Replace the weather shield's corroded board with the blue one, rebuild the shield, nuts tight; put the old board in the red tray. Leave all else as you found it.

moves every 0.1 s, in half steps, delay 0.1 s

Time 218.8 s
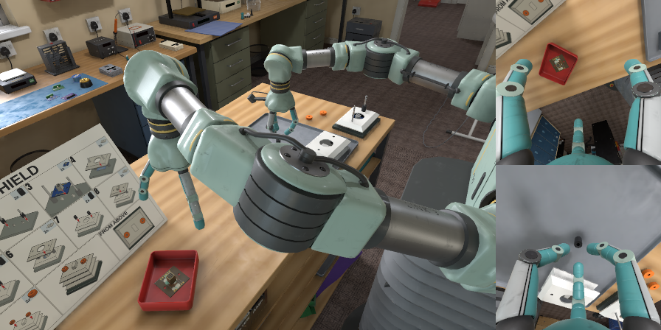C538 R521646481500600500564500577031t500476646i521512647m480512646e592585476 L466606366500600500554500584142t500582647i571459647m429459647e511556312

R500532500
R500542500
R498538499
R498526499
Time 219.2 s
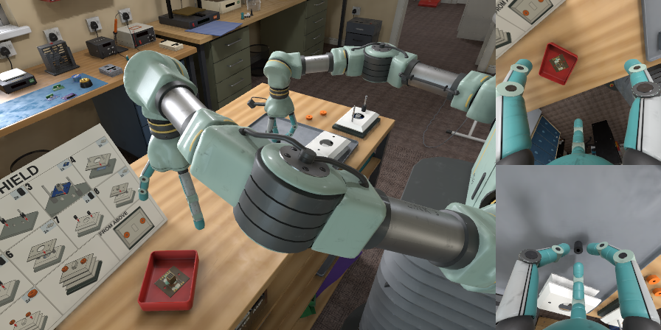C538 R521651481500600500564500577031t500476646i521512647m480512646e591588476 L466606366500600500554500584142t500582647i571459647m429459647e511556312

R501518498
R503510497
R504508498
hold
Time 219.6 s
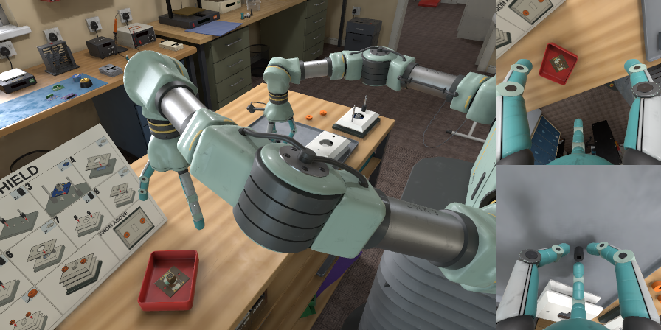C538 R520655481500600500564500577031t500476646i521512647m480512646e591591475 L466606366500600500554500584142t500582647i571459647m429459647e511556312

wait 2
R504498498
hold
Rt500504500i495497500m504498500
hold
R503498500t500504500m504498500
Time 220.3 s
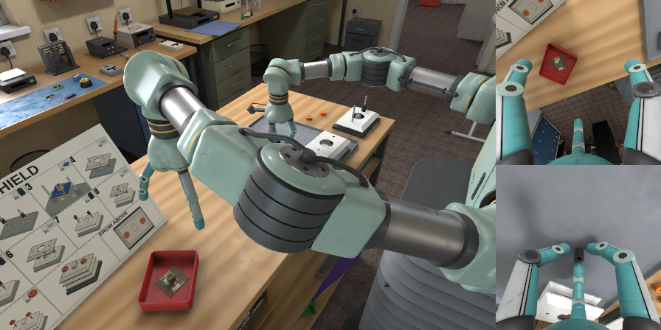C538 R520656481500600500564500577030t500477646i520511647m480512646e591591475 L466606366500600500554500584142t500582647i571459647m429459647e511556312

Rt500504500i495497500m504497500
Rt500504500i495497500m504497500
Rt500504500i495497500m504497500
Rt500504500i495497500m504498500
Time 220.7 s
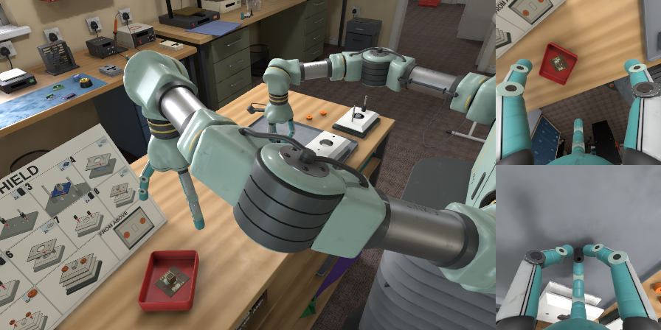C538 R520656481500600500564500577016t500483646i513507647m486508647e591591475 L466606366500600500554500584142t500582647i571459647m429459647e511556312

Rt500504500i495497499m505498500
Rt500501500i497499499m502499499
Rt500504498i493496496m506496496
Rt500506496i490495494m509495494
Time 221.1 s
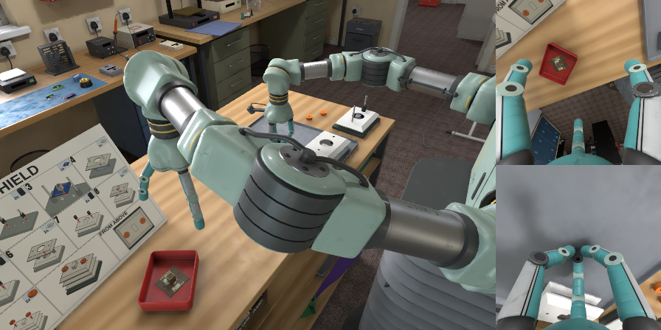C538 R520656481500600500564500577012t500485647i511506648m487507647e591591475 L466606366500600500554500584142t500582647i571459647m429459647e511556312

Ri491495494
Rm508496496
Rt500505498i492496496
R504486498
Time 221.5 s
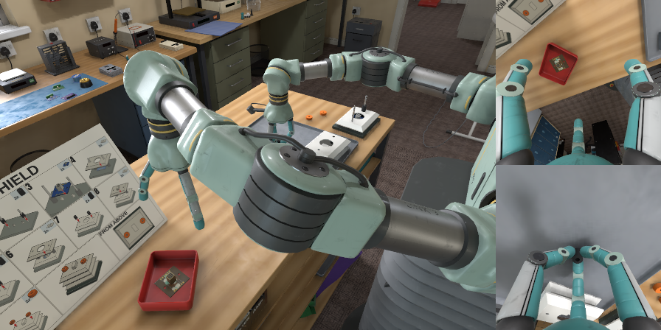C538 R520656481500600500564500577011t500486646i511505646m488507646e591591475 L466606366500600500554500584142t500582647i571459647m429459647e511556312

R506466500
R522446505
R551436515
R581438522
